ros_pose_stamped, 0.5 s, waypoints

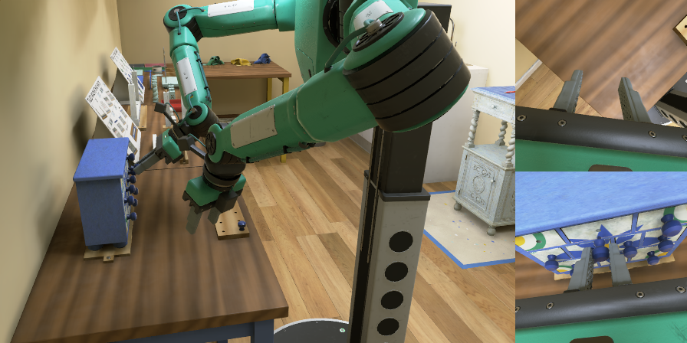R 568 -20 178, 81 10 -58, 12 -99 0, 20. L 390 297 185, 29 -31 -90, -74 -68 0, 46. Base. Camera 343 1092 625, -7 -92 -39, -100 7 1
right_pose: {position: {x: 0.5678, y: -0.0201, z: 0.1783}, orientation: {x: -0.886, y: -0.054, z: -0.459, w: 0.028}}
right_gripper: {position: 0.0203}
left_pose: {position: {x: 0.3900, y: 0.2972, z: 0.1850}, orientation: {x: 0.894, y: -0.392, z: 0.200, w: 0.087}}
left_gripper: {position: 0.0462}
base: {forward: 0.0000, left: 0.0000, turn_left: 0.000}

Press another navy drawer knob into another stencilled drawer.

right_pose: {position: {x: 0.5740, y: -0.0194, z: 0.1776}, orientation: {x: -0.886, y: -0.061, z: -0.458, w: 0.035}}
right_gripper: {position: 0.0103}
left_pose: {position: {x: 0.3900, y: 0.2972, z: 0.1851}, orientation: {x: 0.894, y: -0.393, z: 0.200, w: 0.087}}
